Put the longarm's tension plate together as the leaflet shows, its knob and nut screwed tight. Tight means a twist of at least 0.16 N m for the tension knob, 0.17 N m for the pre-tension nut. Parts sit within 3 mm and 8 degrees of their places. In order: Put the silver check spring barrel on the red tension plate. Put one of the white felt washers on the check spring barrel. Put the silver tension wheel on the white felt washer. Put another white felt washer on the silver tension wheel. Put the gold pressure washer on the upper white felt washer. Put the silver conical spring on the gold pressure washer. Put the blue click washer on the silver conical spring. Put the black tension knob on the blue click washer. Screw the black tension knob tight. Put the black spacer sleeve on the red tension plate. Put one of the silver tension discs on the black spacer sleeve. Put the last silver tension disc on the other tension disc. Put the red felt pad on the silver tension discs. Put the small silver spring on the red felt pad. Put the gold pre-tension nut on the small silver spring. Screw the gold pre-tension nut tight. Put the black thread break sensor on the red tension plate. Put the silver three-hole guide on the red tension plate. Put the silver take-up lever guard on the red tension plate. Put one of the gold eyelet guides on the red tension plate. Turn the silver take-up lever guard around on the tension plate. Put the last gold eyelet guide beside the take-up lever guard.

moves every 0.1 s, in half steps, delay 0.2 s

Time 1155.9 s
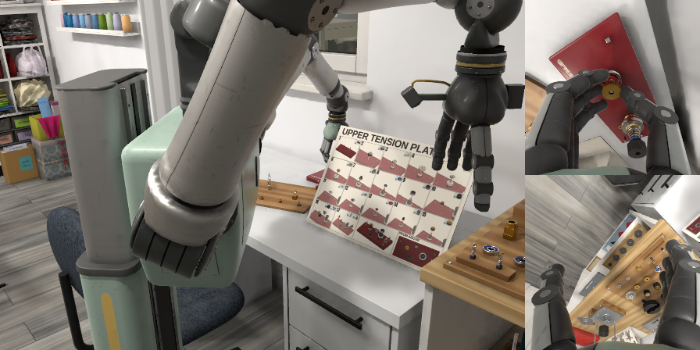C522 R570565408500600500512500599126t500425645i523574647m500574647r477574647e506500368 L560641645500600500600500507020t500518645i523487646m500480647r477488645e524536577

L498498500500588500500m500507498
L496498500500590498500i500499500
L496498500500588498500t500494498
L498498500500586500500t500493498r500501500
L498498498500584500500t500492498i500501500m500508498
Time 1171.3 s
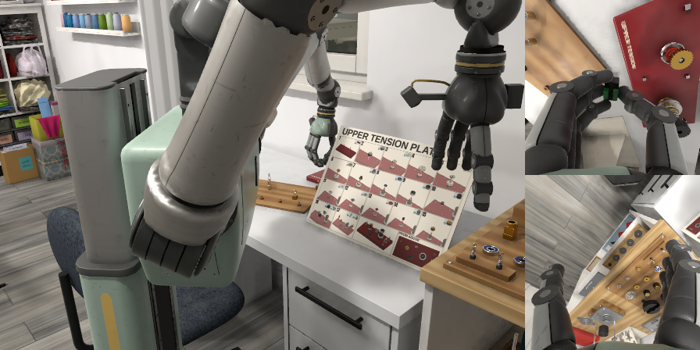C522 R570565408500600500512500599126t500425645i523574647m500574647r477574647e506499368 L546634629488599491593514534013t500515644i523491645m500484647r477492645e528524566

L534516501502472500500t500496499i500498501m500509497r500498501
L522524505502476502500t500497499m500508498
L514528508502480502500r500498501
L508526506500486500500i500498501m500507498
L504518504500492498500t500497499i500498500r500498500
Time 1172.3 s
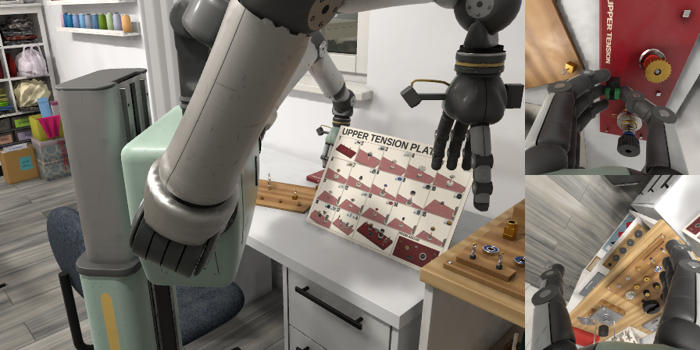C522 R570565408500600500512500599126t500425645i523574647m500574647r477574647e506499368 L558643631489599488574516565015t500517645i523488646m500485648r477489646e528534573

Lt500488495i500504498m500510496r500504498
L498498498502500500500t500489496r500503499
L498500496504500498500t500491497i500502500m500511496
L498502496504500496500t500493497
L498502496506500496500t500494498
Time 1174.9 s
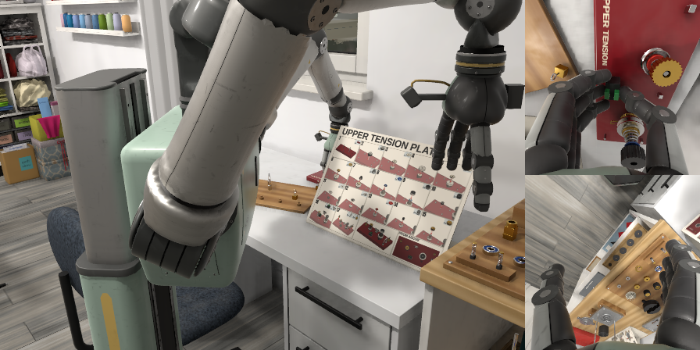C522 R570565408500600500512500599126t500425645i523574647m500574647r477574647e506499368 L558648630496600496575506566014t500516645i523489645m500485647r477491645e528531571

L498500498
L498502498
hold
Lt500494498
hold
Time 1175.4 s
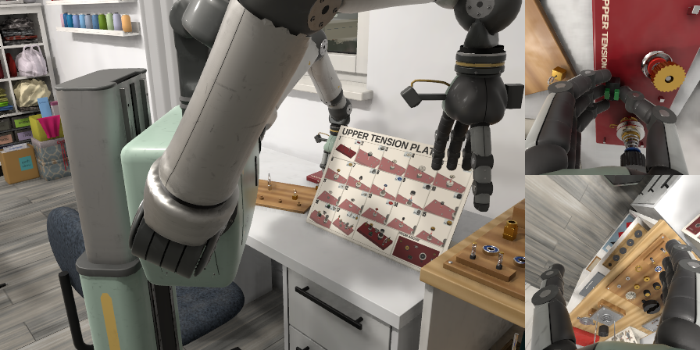C522 R570565408500600500512500599126t500425645i523574647m500574647r477574647e506499368 L558649630496600496575506566014t500516645i523489645m500485647r477491645e529532571

L498500498
hold
hold
L498498498
L498496498
L498494496
hold
L498494498
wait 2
Lt500495498m500507498
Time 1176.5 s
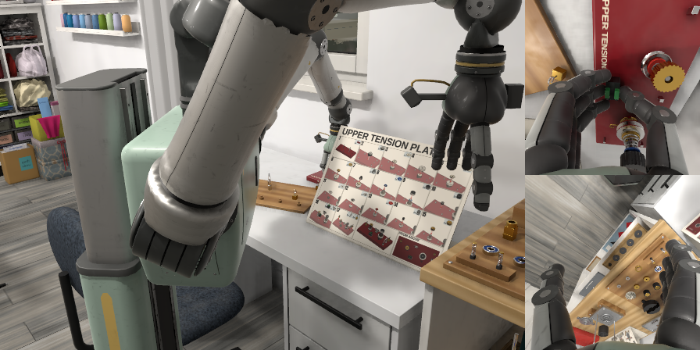C522 R570565408500600500512500599126t500425645i523574647m500574647r477574647e506499368 L558649631496600496575506566015t500517645i523489645m500484648r477491645e528532571

Lt500498499m500502499
Lt500501500m500499500
Li500499500r500499500
Lt500501500i500498500m500499500r500498500
Lt500501500i500498500r500498500
Lt500503500i500496500m500497500r500496500
Lt500507500i500492501m500494500r500491501
Lt500507500i500490501m500493499r500489501
Lr500491501
Lr500494500
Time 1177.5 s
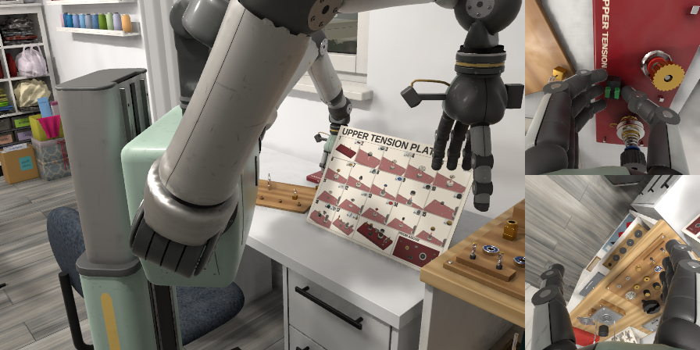C522 R570565408500600500512500599126t500425645i523574647m500574647r477574647e506499368 L558648630496600496575506566025t500522645i523483646m500480648r477484646e528532571

Li500498500r500497500
hold
hold
L498490498e508500494
L498480496
L498466496
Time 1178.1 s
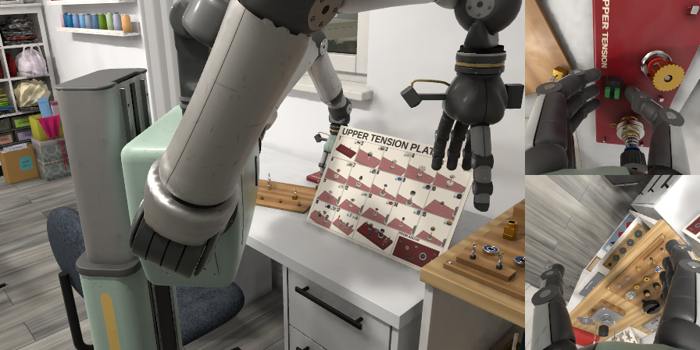C522 R570565408500600500512500599126t500425645i523574647m500574647r477574647e506499368 L558648630496600496575506566032t500526645i523477646m500476647r477476646e528532571

L498454496
L494444496
L488442496500498500500
L468454503500486500500
L448468508500472500500
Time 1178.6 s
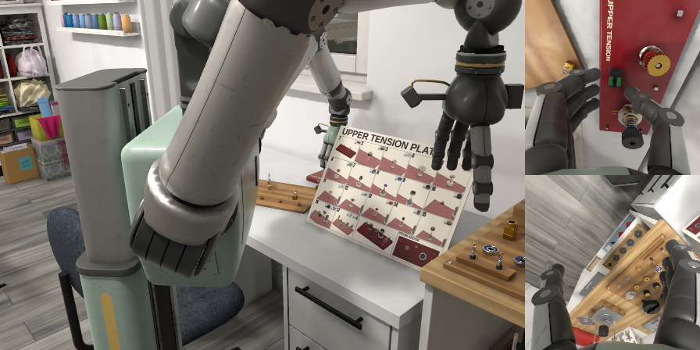C522 R570565408500600500512500599126t500425645i523574647m500574647r477574647e506499368 L558639630496600496575506566032t500526645i523477646m500476647r477476646e527526568

L434484510502466500500
L428492508502464500500
L424496507502464502500
L424496509502462502500
L424496509502462500500
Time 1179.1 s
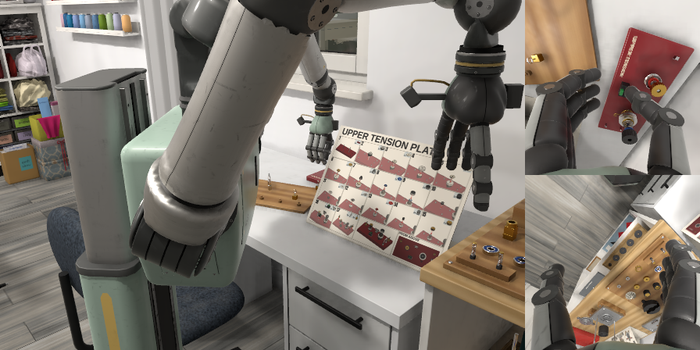C522 R570565408500600500512500599126t500425645i523574647m500574647r477574647e506499368 L544632632497600496557505582033t500526645i523477646m500476647r477476646e518519568

L422498507500464500500e466490507
L420498507500464500500
L424498509502462500500
L422500509502462500500
L422500509502464500500
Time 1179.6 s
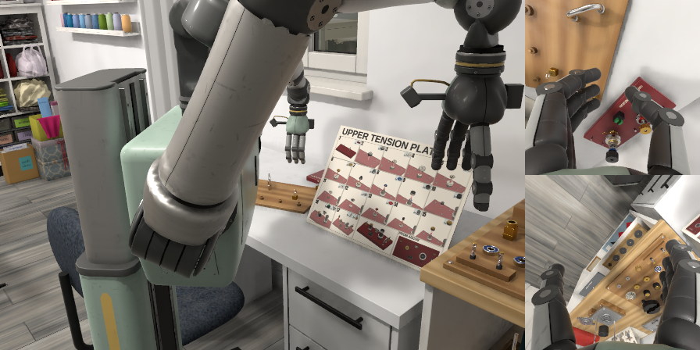C522 R570565408500600500512500599126t500425645i523574647m500574647r477574647e506499368 L524632635498600496526504597033t500526645i523477646m500476647r477476646e508515570

L416502509502464500500
L414504509502466500500
L408508509502466502500
L408510509502466502500e466508513
L408512509500468500500e464510515
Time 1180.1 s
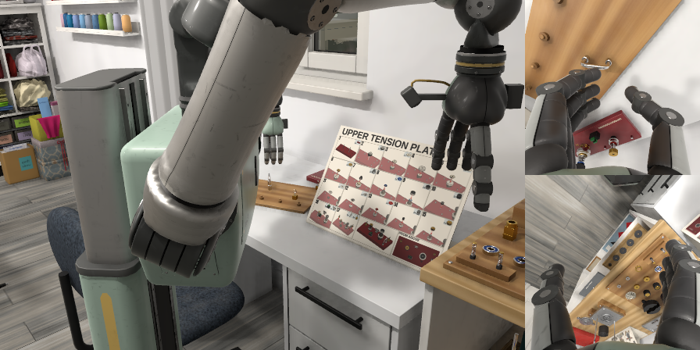C522 R570565408500600500512500599126t500425645i523574647m500574647r477574647e506499368 L502633638500600498491502600033t500526645i523477646m500476647r477476646e495514572

L412512509500468500500
L412510509502466500500
L412508507502466500500
L412508507502468500500
L412508509502468502500
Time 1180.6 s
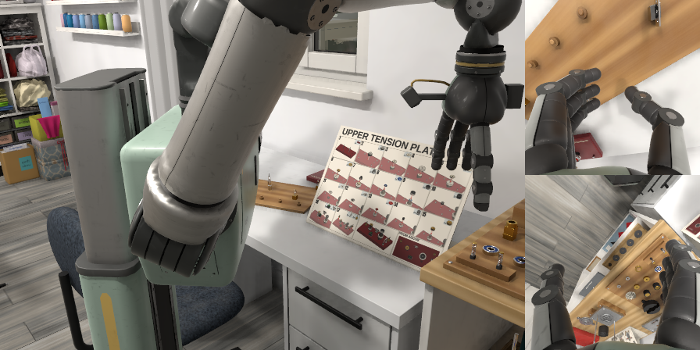C522 R570565408500600500512500599126t500425645i523574647m500574647r477574647e506499368 L478636641500600498460502592033t500526645i523477646m500476647r477476646e484516576

L418510509502470502500
L430512506502474500500
L452520504502482500500
L474526501
L490524498500498500500
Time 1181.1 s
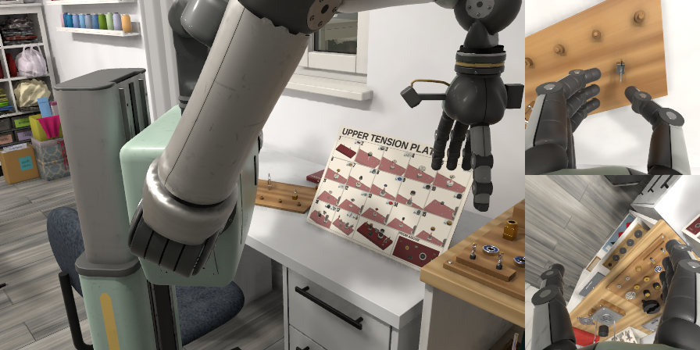C522 R570565408500600500512500599126t500425645i523574647m500574647r477574647e506499368 L456639643500600500436500577033t500526645i523477646m500476647r477476646e472520578

L498518498
hold
L498500498
hold
L498498498
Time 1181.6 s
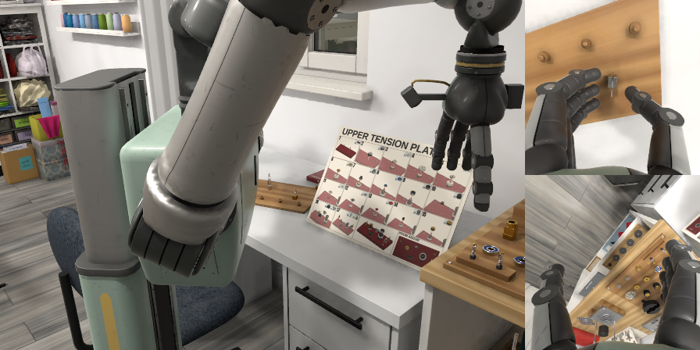C522 R570565408500600500512500599126t500425645i523574647m500574647r477574647e506499368 L453645643500600500433500574033t500526645i523477646m500476647r477476646e469524581

hold
L498502498
L498506498498500498500
L498514500496500496500
L496518500496500496500
L498522500496500494500
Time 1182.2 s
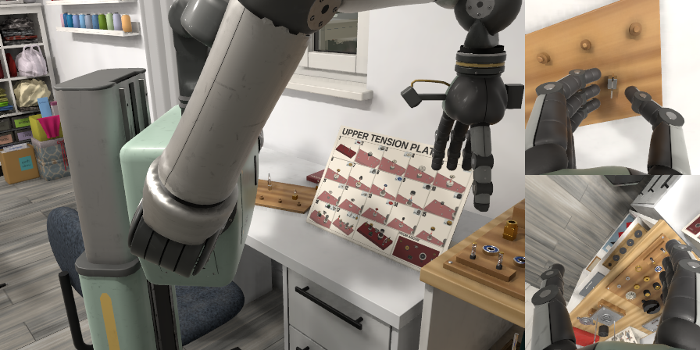C522 R570565408500600500512500599126t500425645i523574647m500574647r477574647e506499368 L453646643501600499433502574033t500526645i523477646m500476647r477476646e469524581

L500520500496498494500
L498514498496498496500
L498508498
hold
hold
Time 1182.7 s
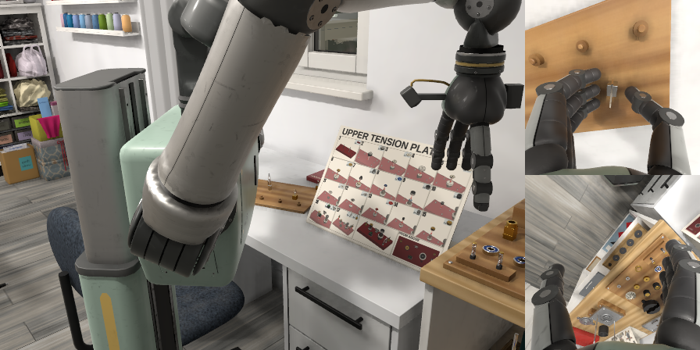C522 R570565408500600500512500599126t500425645i523574647m500574647r477574647e506499368 L453652643505600495432507573033t500526645i523477646m500476647r477476646e466530584

L498498498
hold
Lt500497500i500501501m500502500r500501501
Lt500494500i500504501m500506500r500505501
Lt500491500i500508500m500509500r500508500
Lt500494500m500511500
Lt500494500i500506500m500506500r500506500
Lt500494500i500505500m500505500r500506500
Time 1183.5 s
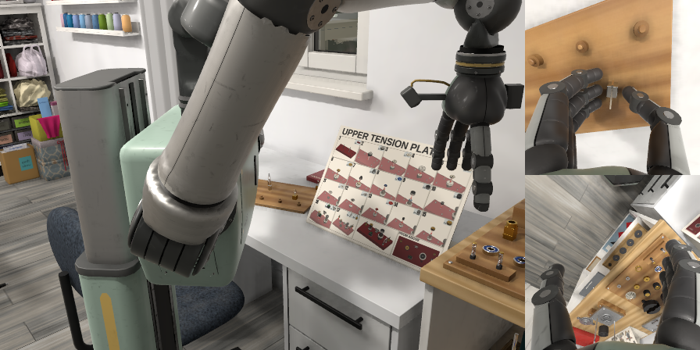C522 R570565408500600500512500599126t500425645i523574647m500574647r477574647e506499368 L453652643505600495432507573023t500521645i523480647m500481647r477480647e466530584

Lt500497499i500501499m500502499r500501499
Lt500493497i500503498m500505498r500503498
Lt500490495i500504498m500507497r500504498
Lt500489495i500505499m500508497r500505499
Lm500509497r500504499
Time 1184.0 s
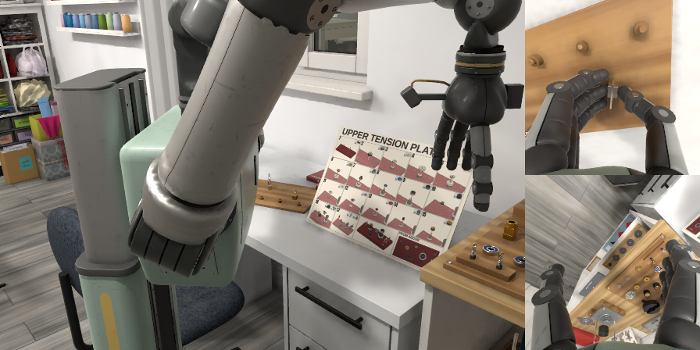C522 R570565408500600500512500599126t500425645i523574647m500574647r477574647e506499368 L453652643505600495432507573011t500515645i523487646m500486647r477487646e466530584

Lm500511496
Lm500512496r500502499
hold
Lm500513495
hold
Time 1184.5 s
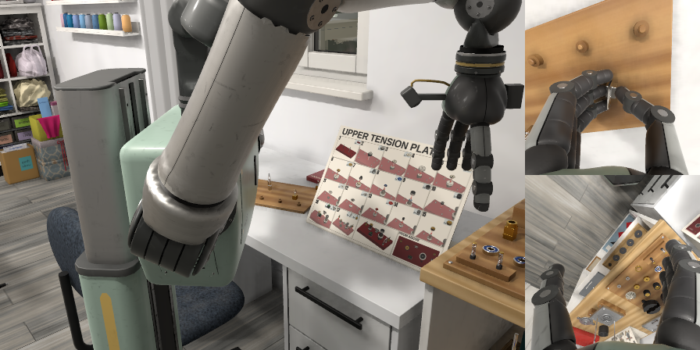C522 R570565408500600500512500599126t500425645i523574647m500574647r477574647e506499368 L453652643505600495432507573009t500512643i523491645m500485647r477491645e466530584

L500490500
L500480500500498500500
L500468498500494500500
L504458498500492498500
L514450498500488498500
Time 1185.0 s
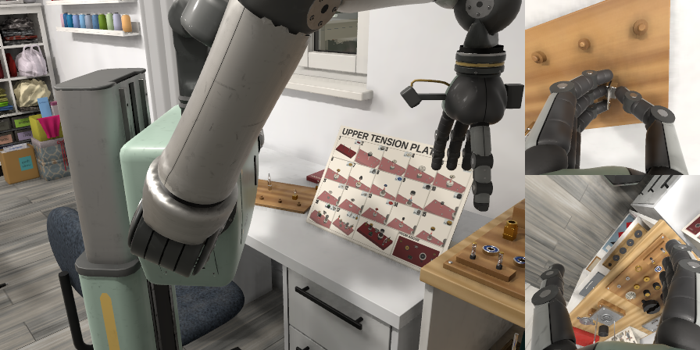C522 R570565408500600500512500599126t500425645i523574647m500574647r477574647e506499368 L453649644505600495432507573009t500512643i523491645m500486647r477491645e466529584

L530450495500482498500
L552460492498474500500
L574472489498468500500
L584480493500464498500e522480487
L584484495500464498500e518486489
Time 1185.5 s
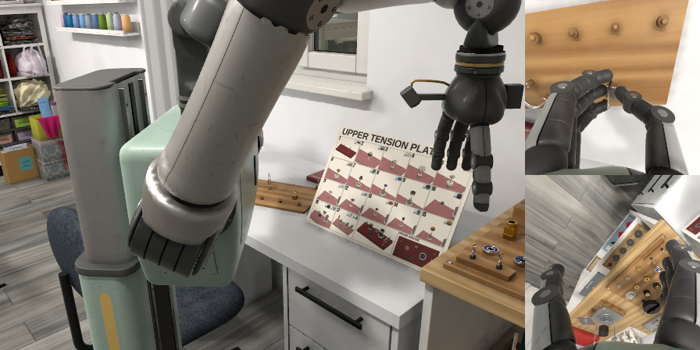C522 R570565408500600500512500599126t500425645i523574647m500574647r477574647e506499368 L462638642506600495420508559009t500512643i523491645m500486647r477491645e467521578

L584484495500464498500e514490492
L584482495500464498500t500493498m500513495e512490494
L586484495500464498500
L586486495500466498500
L588488497500468498500
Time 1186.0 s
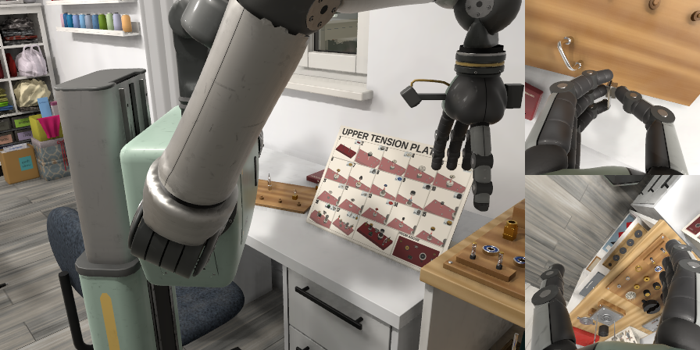C522 R570565408500600500512500599126t500425645i523574647m500574647r477574647e506500368 L486634641509600498405509528009t500512644i523491645m500486647r477491644e472516575

L590492497500468498500
L588494495500470498500
L588494495500472500500
L584494495500472500500
L584496495500470498500t500493498r500501500e534512513
